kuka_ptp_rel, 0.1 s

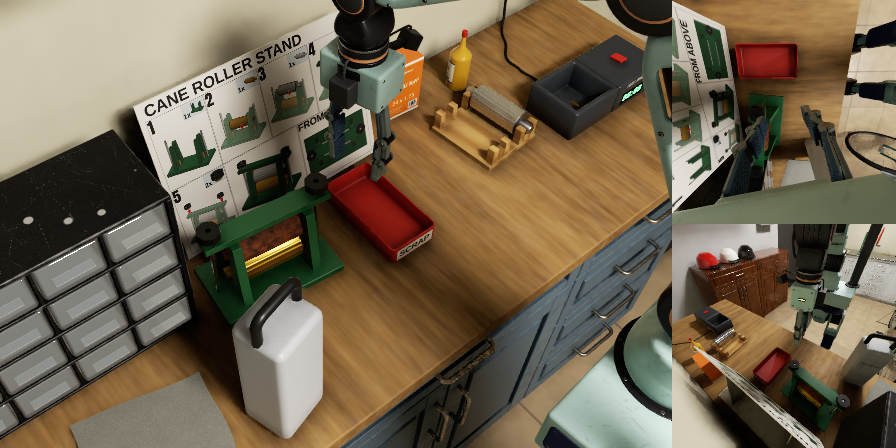R joints -3 25 4 96 -2 59 88, 525 56 1088, 0 0 -100, -99 -17 0, 61. Torso joints 430. Base. Camera -9 615 1876, 45 -44 -77, -68 -73 1

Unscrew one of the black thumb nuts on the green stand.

PTP_REL {A1 -0.31, A2 0.58, A3 -0.32, A4 -0.74, A5 0.12, A6 0.15, A7 1.41}
